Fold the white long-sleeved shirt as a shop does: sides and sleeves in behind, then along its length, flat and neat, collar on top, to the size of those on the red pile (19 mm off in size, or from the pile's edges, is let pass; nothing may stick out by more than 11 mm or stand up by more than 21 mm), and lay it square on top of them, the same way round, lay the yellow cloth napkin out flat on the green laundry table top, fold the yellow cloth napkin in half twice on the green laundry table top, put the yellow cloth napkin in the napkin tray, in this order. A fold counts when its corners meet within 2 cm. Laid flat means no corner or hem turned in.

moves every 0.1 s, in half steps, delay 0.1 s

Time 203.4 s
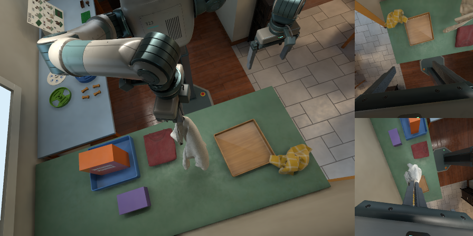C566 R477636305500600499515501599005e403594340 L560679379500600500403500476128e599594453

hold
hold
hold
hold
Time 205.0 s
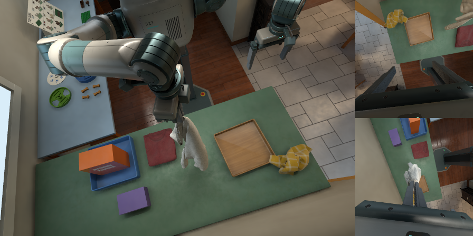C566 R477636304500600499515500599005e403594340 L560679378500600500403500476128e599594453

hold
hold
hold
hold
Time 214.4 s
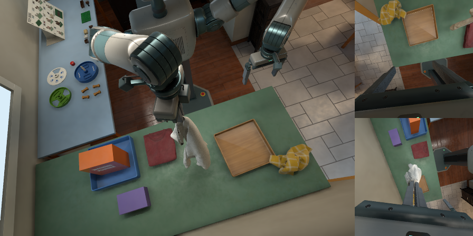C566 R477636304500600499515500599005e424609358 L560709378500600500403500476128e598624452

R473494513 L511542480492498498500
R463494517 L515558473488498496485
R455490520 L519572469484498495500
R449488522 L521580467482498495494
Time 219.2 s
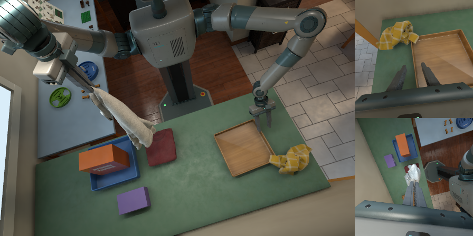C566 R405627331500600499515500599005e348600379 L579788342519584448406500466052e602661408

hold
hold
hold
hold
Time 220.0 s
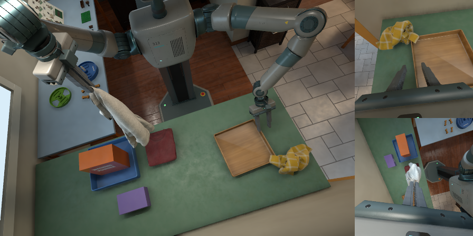C566 R405627331500600499515500599005e348600379 L579788343519584449406500465052e602661409

L513496521504482510500e502490508
L517494527503476514500
L521494533503472518500e507484520
L521494539505466522500
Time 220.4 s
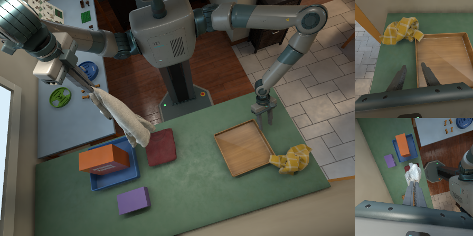C566 R405627331500600499515500599005e348600379 L582788346519586452411494455052e603660411

L522492543505460524500
L520492547505454530500e512482541
R498498502 L516490551505448534500
L512488552503442538500e512482550
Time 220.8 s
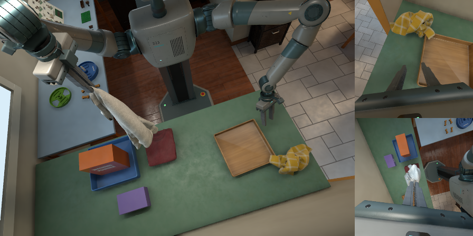C566 R405627331500600500515500599005e347600379 L586787354516590459427482434052e606657418

L504486552502436542500
L498484548502432548500
L488480544500428552500e514488563
L483476537498424556500
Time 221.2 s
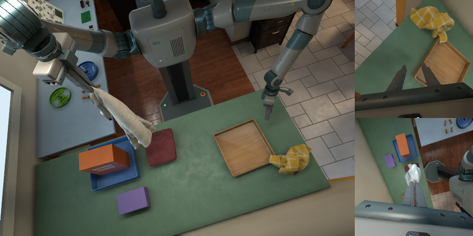C566 R405627331500600499515500599005e347600379 L587785362506593464464469412052e609654429

L475472529498420562500
L469468519496416566500e513502571
L464462507493412570500
L462454495493410576500e513516573
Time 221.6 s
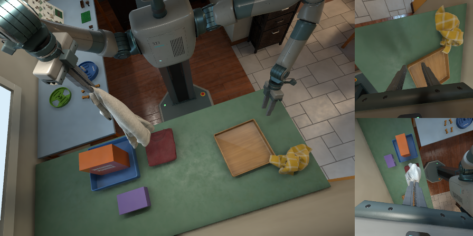C566 R405627331500600500515500599005e348600379 L583780367489591461523464409052e611654443

L463448483491410580500e511520570
L467440471489408584500
L471434461489408588500e507536568
L480428453488408594500e506540562
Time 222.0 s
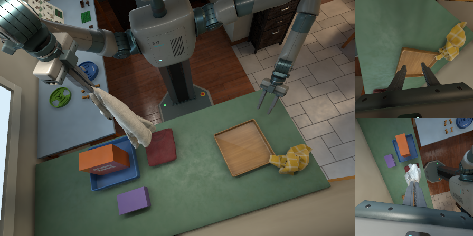C566 R405627331500600500515500599005e347600379 L577771363473579445579486441052e614658457

L492424448486410596500
L504424444486412600500e506562558
L516428443486414602500e506576558
L526432445488416604500e504586554
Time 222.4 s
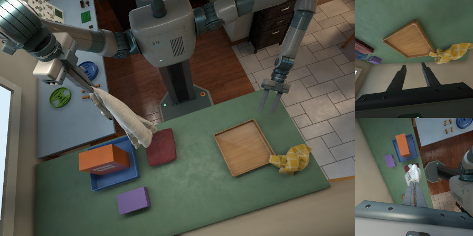C566 R405627331500600500515500599005e347600379 L576759354469556423592537490052e615665467

L538438447488418606500
L544450452490420606500
L550464456490424606500
L549478462492428606500
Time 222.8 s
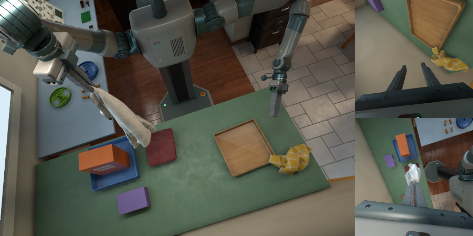C566 R405627331500600499515501599005e348600379 L583749344482535408547585523052e615678475

Re502498498 L547492466492432606500e496590504
L541508472496434604500
L531522473498436604500e495584482
L519536475500440604500
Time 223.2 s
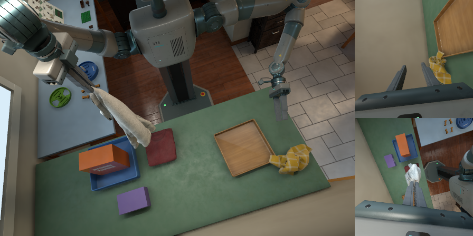C566 R405627331500600499515500599005e348600379 L591748338502526404478594525052e615692476

L505546478502446594500e493574466
L495554482507450588500
L487558485511454582500e492558456
L480564489513456575500e492552454
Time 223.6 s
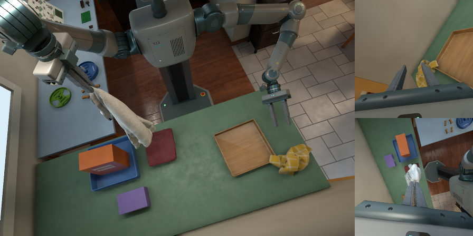C566 R405627331500600499515500599005e348600379 L592756334517534407424564510052e614706471

L478568495517460567500
L478570501520462557500e492538454
L478570509522464549500
L477570515524468541500e494526456
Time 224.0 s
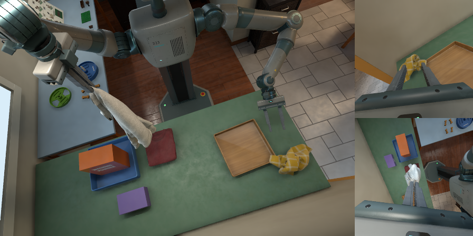C566 R405627331500600499515501599005e347600379 L589769333522551417405529493052e612714464

L477568519527470537500
L477560521525474531500e496516458
L475552523525476527500
L475546525523480521500
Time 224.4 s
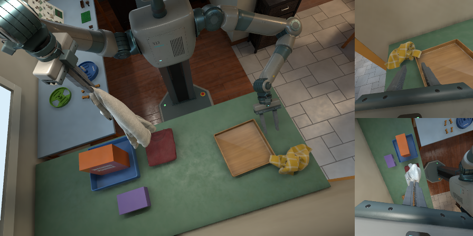C566 R405627331500600499515500599005e347600379 L586781335523567429403510478052e611718457

L477540523521484519500e495510468
L479534523519486515500
L481526519518488513500
L483520517514490511500
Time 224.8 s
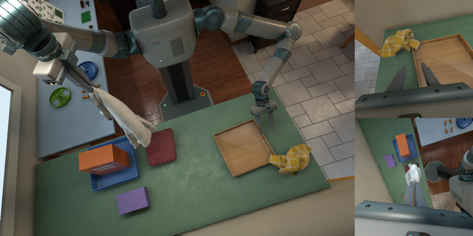C566 R405627331500600499515501599005e348600379 L582788339521578440405502469052e610720452

L487514514510494506500e497500484
L492508510506496504500
L494502506504498502500
hold
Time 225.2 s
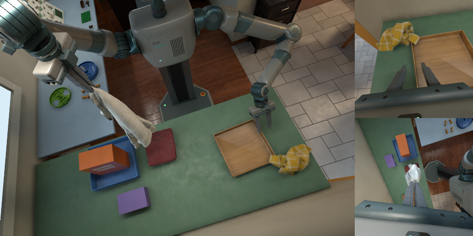C566 R405627331500600499515501599005e347600379 L580791341520582446406500465052e610721450

hold
hold
hold
hold
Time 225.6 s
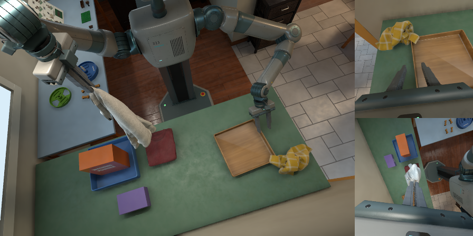C566 R405627331500600499515500599005e347600379 L580791341520582447406500465052e610721449

L500498502
hold
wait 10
L500504500500500500497
L500510498500500500490
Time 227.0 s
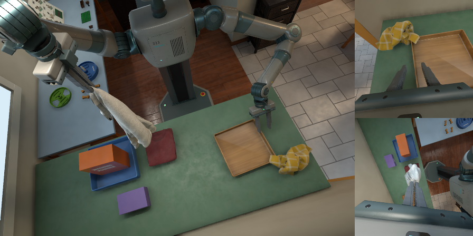C566 R405627331500600499515500599005e347600379 L580791341520582447406500465052e610720449

L502524496500500500496
L504536494
L504546492498500500496
L504550490498500500492
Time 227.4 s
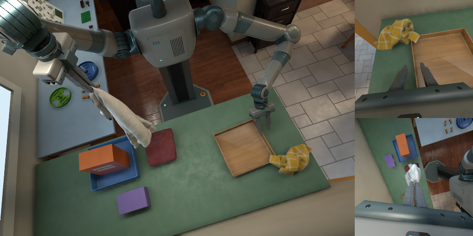C566 R405627331500600499515500599005e347600379 L580795340520582447406500465045e609722449

L502550490
L502546492
L500536494
L498526496
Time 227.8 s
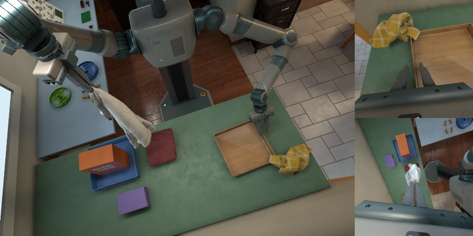C566 R405627331500600499515500599005e347600379 L581804338520582446406500465037e607727448

hold
L500502500500500498503
L498498502
L498498502500500500497
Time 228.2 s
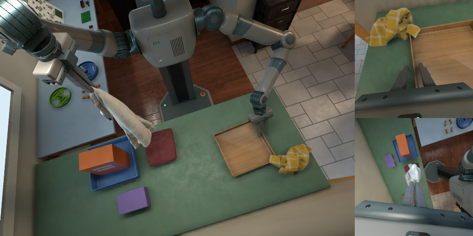C566 R405627331500600499515500599005e347600379 L581807338520582446406500465039e606729447

hold
hold
hold
hold
L500498502500500500482
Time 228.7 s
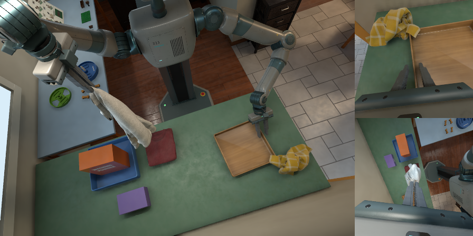C566 R405627331500600499515500599005e347600379 L581807338520582446406500465036e606729447

hold
hold
hold
L498496502500500500482
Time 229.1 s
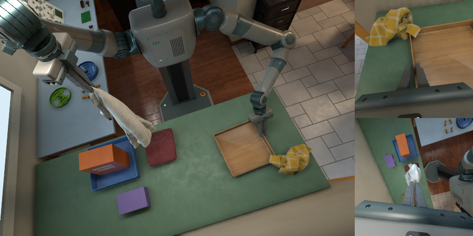C566 R405627331500600499515500599005e347600379 L581807338520582446406500465018e606729447

hold
hold
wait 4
L492498500
L482498495
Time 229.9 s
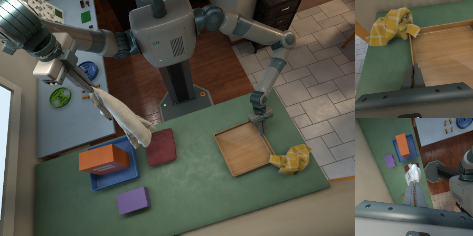C566 R405627331500600499515500599005e347600379 L581807338520582446406500465006e606729447

L464498491
L450498486
L440498486
L439498484e481528465
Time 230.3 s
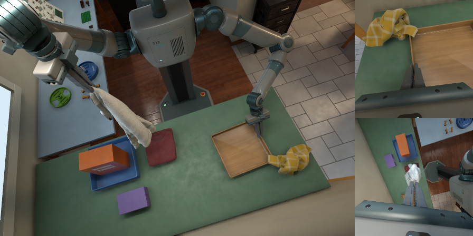C566 R405627331500600499515501599005e347600379 L576807336520582447406500465006e604732445

L437498482
L437498480
L441498478498502500500
L443498476
